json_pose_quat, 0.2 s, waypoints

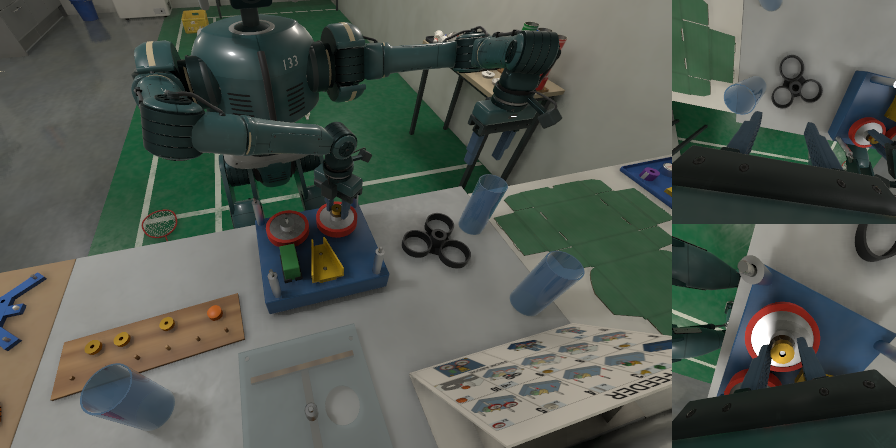R 320 107 124, 0 0 -100, 83 56 0, 37. L 416 412 292, 0 0 -100, -7 -100 0, 60. Base. Camera 826 -76 693, -62 22 -76, 32 95 1
{"right": {"position": [0.320, 0.107, 0.124], "rotation": [0.002, -0.469, -0.883, 0.000], "gripper": 0.037}, "left": {"position": [0.416, 0.412, 0.292], "rotation": [0.001, 0.999, -0.036, 0.000], "gripper": 0.060}, "base": [0.000, 0.000, 0.000]}

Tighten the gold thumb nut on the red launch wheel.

{"right": {"position": [0.319, 0.107, 0.123], "rotation": [0.003, -0.466, -0.885, 0.001], "gripper": 0.042}, "left": {"position": [0.417, 0.412, 0.292]}}
